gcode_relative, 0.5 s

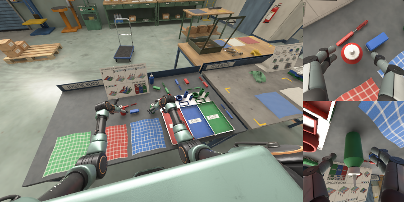R 602 -132 76, 42 33 -85, -62 79 0, 85, tips 0 -51 145, 12 50 147, -12 50 147. L 636 131 77, 43 -30 -85, -57 -82 0, 85, tips 0 52 145, 12 -50 147, -12 -50 147. Base. Head -12 52. Camera 128 -16 793, 60 -13 -79, -21 -98 0

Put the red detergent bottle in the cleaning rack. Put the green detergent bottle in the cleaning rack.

T1 G91 G1 X0.6 Y0.3 Z-0.1 A0.0 B0.0 C0.0 S73.4
T1 M100 (thumb) 0.0 6.2 0.0
T1 M100 (index) 0.0 -5.7 0.1
T1 M100 (middle) 0.0 -5.7 0.1
T2 G91 G1 X0.3 Y-0.4 Z-1.3 A0.0 B0.0 C0.0 S74.0
T2 M100 (thumb) 0.0 -6.1 0.0
T2 M100 (index) 0.0 5.4 0.0
T2 M100 (middle) 0.0 5.4 0.0
